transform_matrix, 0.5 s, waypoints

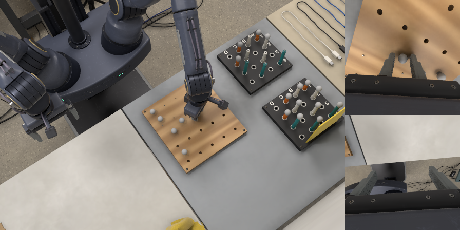R 385 -225 1060, 0 0 -100, 0 -100 0, 110. L 506 189 833, 0 0 -100, 43 -90 0, 32. Base. Camera 939 -141 2063, -36 19 -92, 56 83 -5
right matrix: 1.000 0.000 -0.002 0.385 0.000 -1.000 0.001 -0.225 -0.002 -0.001 -1.000 1.060; gripper: 0.110
left matrix: 0.903 0.430 -0.002 0.506 0.430 -0.903 0.000 0.189 -0.002 -0.001 -1.000 0.833; gripper: 0.032
base: 0.000 0.000 0.000

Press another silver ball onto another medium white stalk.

right matrix: 1.000 0.000 -0.003 0.385 0.000 -1.000 -0.003 -0.225 -0.003 0.003 -1.000 1.060
left matrix: 0.903 0.430 0.001 0.506 0.430 -0.903 -0.004 0.188 -0.001 0.004 -1.000 0.833; gripper: 0.000
